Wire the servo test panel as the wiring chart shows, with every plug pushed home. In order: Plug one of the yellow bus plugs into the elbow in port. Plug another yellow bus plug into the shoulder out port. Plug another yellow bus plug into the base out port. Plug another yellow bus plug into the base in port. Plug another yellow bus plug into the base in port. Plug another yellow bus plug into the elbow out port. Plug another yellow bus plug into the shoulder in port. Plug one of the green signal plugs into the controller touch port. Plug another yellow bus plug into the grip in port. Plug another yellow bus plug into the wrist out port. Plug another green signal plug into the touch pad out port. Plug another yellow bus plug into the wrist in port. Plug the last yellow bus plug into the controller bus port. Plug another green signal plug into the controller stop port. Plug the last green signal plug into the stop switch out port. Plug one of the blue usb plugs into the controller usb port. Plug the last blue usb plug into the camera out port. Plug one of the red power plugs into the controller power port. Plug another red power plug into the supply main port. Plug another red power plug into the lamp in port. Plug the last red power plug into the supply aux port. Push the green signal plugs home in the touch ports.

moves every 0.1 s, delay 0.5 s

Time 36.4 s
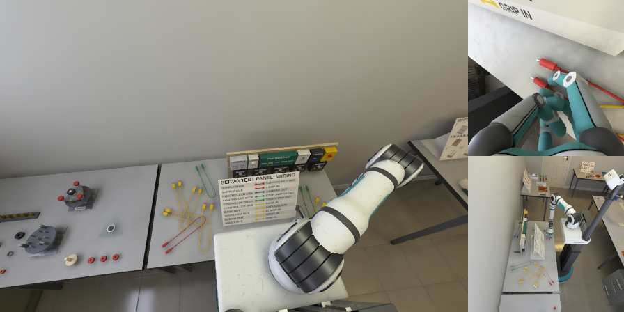C553 R583763319450586493577540451022t500531591i518493647m500494626r487514647l515505607e616607325

R499499499r500501500
R499499499501500500500
hold
hold
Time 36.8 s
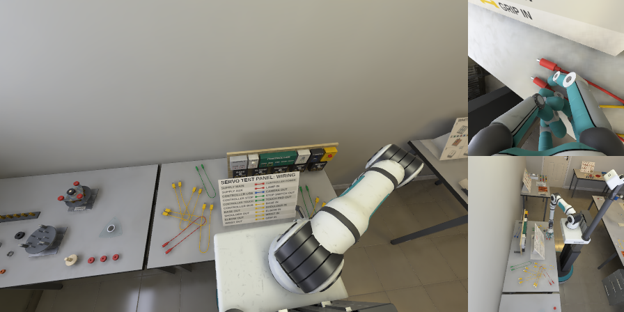C553 R583763319450586493577540451022t500531590i518494647m499494626r488515646l515505607e616607325

hold
hold
hold
Ri492503500r505494501
Rr505494500
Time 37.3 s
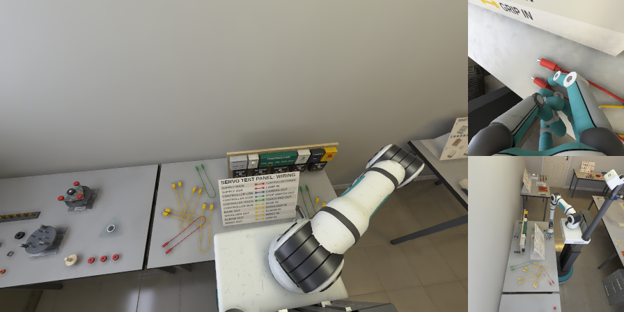C553 R583762319450587494577541451023t500531591i519494647m499494626r488516646l515505607e616606325

Rr504494500
Rr503495499
Rr501498500
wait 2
Rr500501500
